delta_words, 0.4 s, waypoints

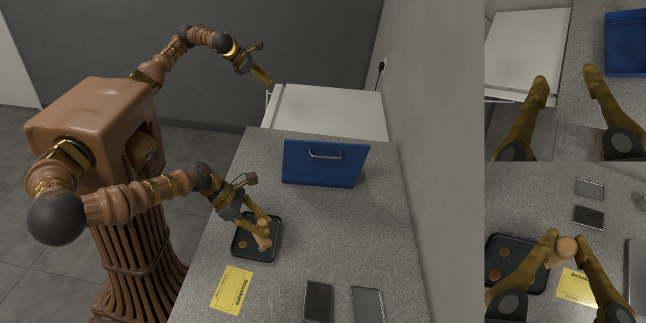R 45 654 556, 74 66 -15, -20 0 -98, 20. L 82 547 1157, 74 67 8, 10 1 -100, 50. Camera 814, -1 63 78, 100 1 0

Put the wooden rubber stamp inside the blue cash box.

R right 2 up 2 away 169 ccw 10 close 20 L right 0
